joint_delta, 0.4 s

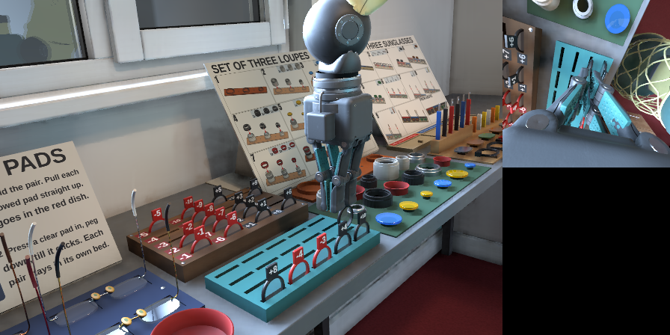R joints 159 11 29 134 -34 -36 -32, 496 -69 55, 1 0 -100, -99 10 -1, 3. Torso joints 405. Camera 198 463 294, 63 -72 -30, -77 -64 -8

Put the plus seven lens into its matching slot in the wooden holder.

R484533498407511409443497
